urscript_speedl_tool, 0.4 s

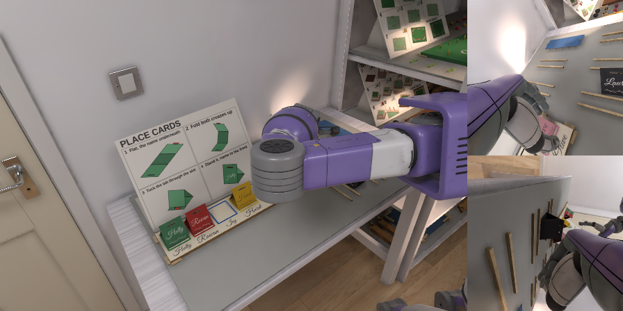R 481 659 904, -52 50 69, -78 4 -62, 0, tips 22 44 81, 17 47 124, 6 44 74, -10 40 66. L 164 596 781, -1 100 -5, -10 -5 -99, 45, tips 15 -17 124, 21 -77 125, 4 -77 126, -13 -77 121. Base. Camera 1531, -5 58 81, 100 9 0

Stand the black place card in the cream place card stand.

speedl(in_tool([0.000, 0.000, 0.000, 0.00, 0.00, 0.00]), a=5) # right
rq_move(255) # right
set_thumb([0.000, 0.000, 0.000]) # right
set_index([0.000, 0.000, 0.000]) # right
set_middle([0.000, 0.000, 0.000]) # right
set_ring([0.000, 0.000, 0.000]) # right
speedl(in_tool([0.130, -0.037, 0.010, 0.00, -0.05, 0.62]), a=5) # left
rq_move(132) # left
set_thumb([0.000, 0.000, 0.000]) # left
set_index([0.000, 0.000, 0.000]) # left
set_middle([0.000, 0.000, 0.000]) # left
set_ring([0.000, 0.000, 0.000]) # left
set_base([0.000, 0.000, 0.000])
